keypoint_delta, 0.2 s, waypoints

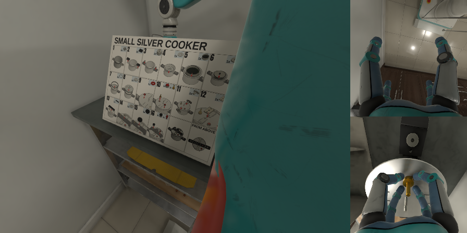R -21 160 597, 0 100 -1, 91 0 41, 29, tips 0 -21 123, 22 0 123, 0 21 123, -22 0 123. L -344 136 -231, 0 100 0, 87 0 50, 126, tips 0 73 123, 73 0 123, 0 -73 123, -73 0 123. Base. Head -60 38. Camera 292, 0 62 79, 100 0 0

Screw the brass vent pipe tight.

R501500499509499480488500522t500500500i500500500m500499500r500500500 L500500500 E501500
